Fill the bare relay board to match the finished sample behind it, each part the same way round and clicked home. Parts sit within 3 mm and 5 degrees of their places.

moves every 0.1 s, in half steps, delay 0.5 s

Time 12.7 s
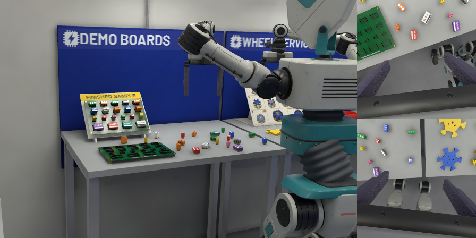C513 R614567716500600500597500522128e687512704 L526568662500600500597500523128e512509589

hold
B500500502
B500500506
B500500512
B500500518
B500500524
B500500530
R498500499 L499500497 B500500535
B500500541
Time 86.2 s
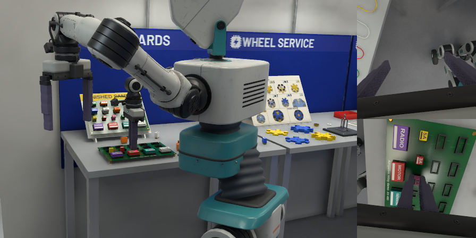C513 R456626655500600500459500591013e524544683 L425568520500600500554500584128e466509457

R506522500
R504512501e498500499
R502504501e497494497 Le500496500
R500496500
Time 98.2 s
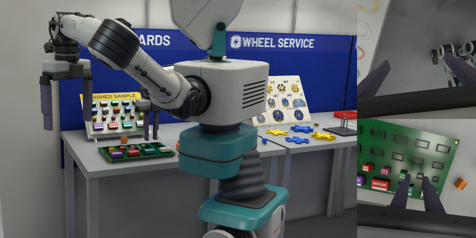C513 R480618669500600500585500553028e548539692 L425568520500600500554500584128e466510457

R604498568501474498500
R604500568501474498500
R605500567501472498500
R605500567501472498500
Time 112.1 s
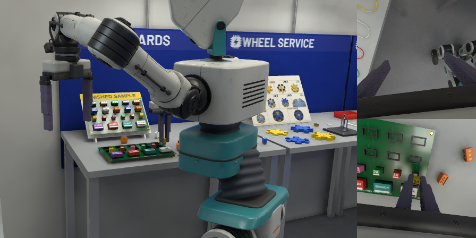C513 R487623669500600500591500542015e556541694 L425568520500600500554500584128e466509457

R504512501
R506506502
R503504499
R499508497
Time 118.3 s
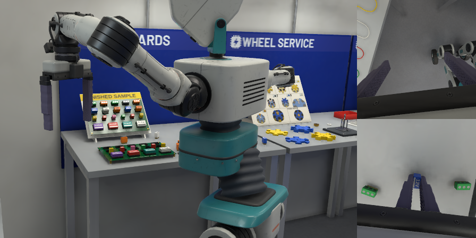C513 R570628738500600500597500523015e613547678 L425568520500600500554500584128e466509456

R423474455500472500500
R408486445498466499500
R398494437498462499500
R392498435497460501500
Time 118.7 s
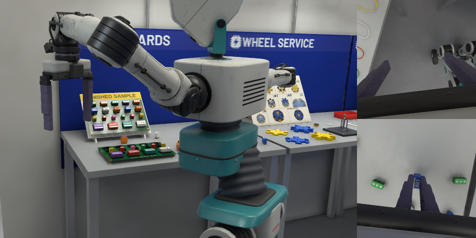C513 R564618734500600500595500530015e614547678 L425568520500600500554500584128e466509456

R391500434499460502500
R391500434499460502500
R391500434499460502500e428484532 Le500500500
R391500434499462502500e417480530
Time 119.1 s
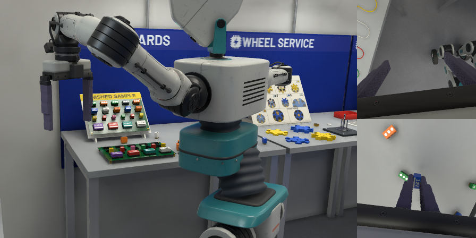C513 R543615722501600500584499555015e608546682 L425568520500600500554500584128e466509456

R392498435499462502500e408482527
R393502433498460499500e401488522
R391500434499460502500e394486514
R391500434499460502500
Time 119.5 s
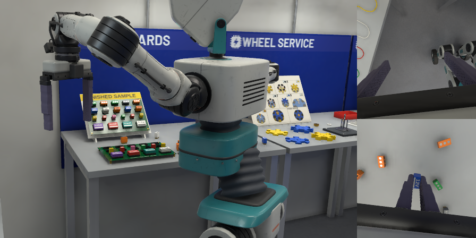C513 R519615708500600500563499577015e594543689 L425568520500600500554500584128e466509456

R392500435499460502500
R392500435499462502500
R391500434499462502500
R391500434499460502500e389492470
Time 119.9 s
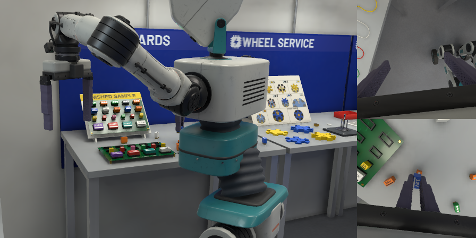C513 R495615693501600500538500593015e572540694 L425568520500600500554500584128e466508456

R392500435501460503500
R390498436501462503500
R394500435499462502500
R397500439499460502500
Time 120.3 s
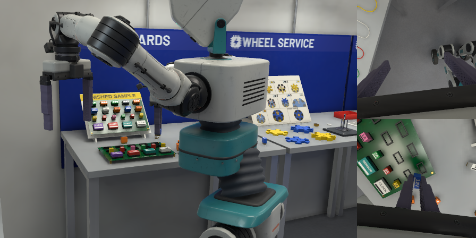C513 R471615678501600499508501600015e547539692 L425568520500600500554500584128e466508456

R411506446501464503500
R427514457501472503500e435512440
R445528470501480503500e454516452
R466544483501488503500e469524469
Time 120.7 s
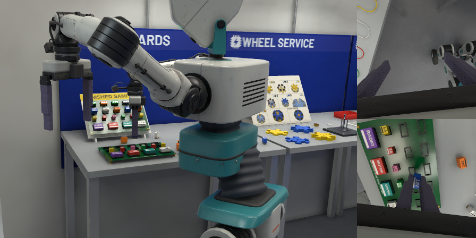C513 R447615664501600499478501598015e523540681 L425568520500600500554500584128e466509457

R483542493501494503500e484520485
R494520500
R499502502500500500500
hold
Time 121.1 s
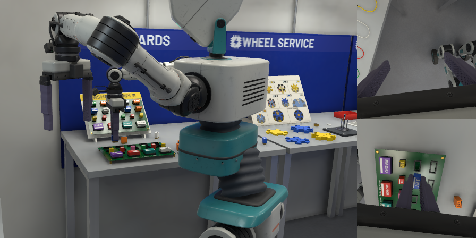C513 R433619655501600500459501591015e507543668 L425568519500600500554500584128e466508456

R500500500
hold
R500504500
R500512500
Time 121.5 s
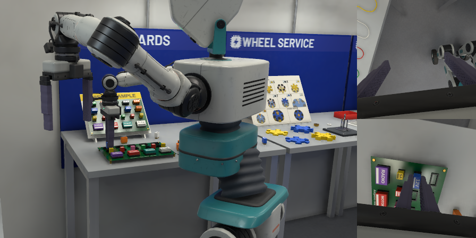C513 R431623655500600500458500591015e505545665 L425568520500600500554500584128e466509457

R499514502
R499510504
R502508501
R504506495
R504512495
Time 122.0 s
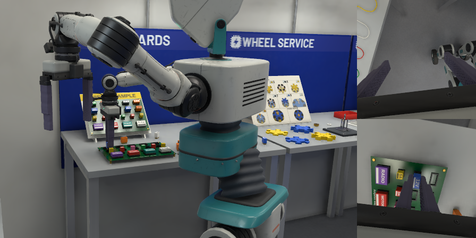C513 R431624655500600500458500591015e505546665 L425568520500600500554500584128e466509456

R503522497
R504528500
R504534500
R504530500
